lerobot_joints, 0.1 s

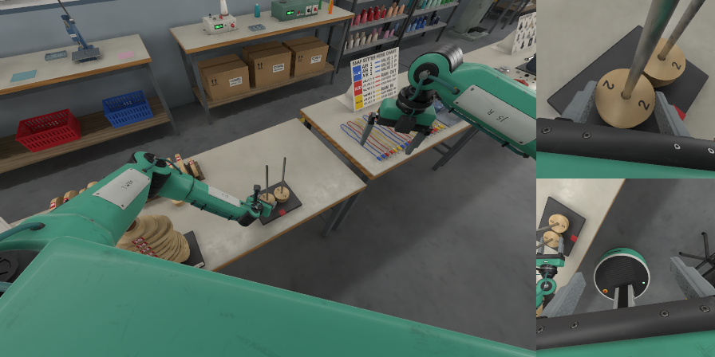R joints 83 41 -75 98 -94 100 -120, 611 -210 1234, 0 1 -100, -9 -100 -1, 110. L joints 58 25 -123 78 -15 -43 -60, 621 133 797, 74 -18 -64, -24 -97 0, 72. Torso joints 854. Base. Camera 129 16 1637, 59 13 -80, 22 -98 0
{"right_j1.pos": 82.7, "right_j2.pos": 41.2, "right_j3.pos": -75.5, "right_j4.pos": 97.6, "right_j5.pos": -94.1, "right_j6.pos": 100.1, "right_j7.pos": -119.8, "right_grip.pos": 100, "left_j1.pos": 58.4, "left_j2.pos": 24.7, "left_j3.pos": -122.9, "left_j4.pos": 77.5, "left_j5.pos": -15.4, "left_j6.pos": -43.4, "left_j7.pos": -59.7, "left_grip.pos": 65, "t1.pos": 854.2, "forward.pos": 0.0, "left.pos": 0.0, "turn_left.pos": 0.0}

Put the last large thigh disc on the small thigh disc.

{"right_j1.pos": 82.7, "right_j2.pos": 41.2, "right_j3.pos": -75.5, "right_j4.pos": 97.6, "right_j5.pos": -94.1, "right_j6.pos": 100.1, "right_j7.pos": -119.8, "right_grip.pos": 100, "left_j1.pos": 58.5, "left_j2.pos": 24.8, "left_j3.pos": -122.9, "left_j4.pos": 77.6, "left_j5.pos": -15.3, "left_j6.pos": -43.4, "left_j7.pos": -59.8, "left_grip.pos": 78, "t1.pos": 854.2, "forward.pos": 0.0, "left.pos": 0.0, "turn_left.pos": 0.0}
